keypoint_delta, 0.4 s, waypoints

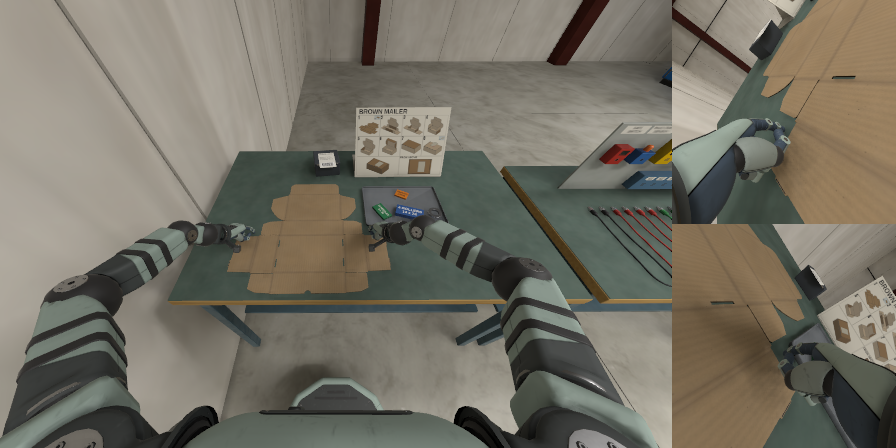R 154 683 485, 1 100 3, -23 -2 97, 0, tips 27 66 80, 24 92 102, 5 34 54, -8 32 49. L -342 687 481, 0 100 1, -23 1 -97, 0, tips 27 -65 79, 24 -92 102, 5 -34 54, -8 -31 49. Base. Head 0 50. Camera 1557, 0 77 64, 100 0 0

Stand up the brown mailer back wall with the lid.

R500512498500500500500500500t500500500i500501500m500500500r500499501 L500511497500500502500500502t501500500i500499500m500500500r500500500 B500500500 E499500
